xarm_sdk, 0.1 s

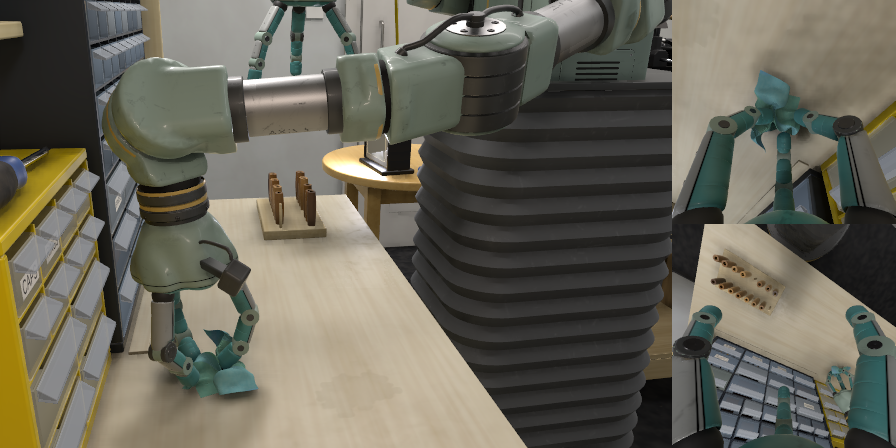R 445 83 258, 0 0 -100, 0 100 0, 142, tips 0 -82 147, 71 41 147, -71 41 147. L 593 434 21, -9 0 -100, 50 87 -5, 28, tips 0 22 146, 19 -11 146, -19 -11 146. Camera 566 962 341, -18 -93 -33, -98 19 2
right.set_servo_cartesian([444.8, 83.0, 258.4, -179.9, -0.1, 180.0])
right.set_gripper_position(850)
right.move_thumb(0.0, -81.8, 146.7)
right.move_index(70.7, 40.7, 146.7)
right.move_middle(-70.7, 40.7, 146.7)
left.set_servo_cartesian([593.3, 434.3, 21.3, -177.3, -4.5, 149.8])
left.set_gripper_position(165)
left.move_thumb(0.0, 21.7, 145.9)
left.move_index(19.1, -11.1, 145.9)
left.move_middle(-18.6, -10.8, 146.1)

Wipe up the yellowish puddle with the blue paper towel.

right.set_servo_cartesian([445.3, 82.6, 258.2, -179.9, -0.1, 180.0])
left.set_servo_cartesian([593.8, 434.6, 13.0, -177.5, -4.6, 149.9])
left.set_gripper_position(179)
left.move_thumb(0.0, 22.9, 147.0)
left.move_index(20.1, -12.0, 146.3)
left.move_middle(-20.0, -11.9, 146.8)
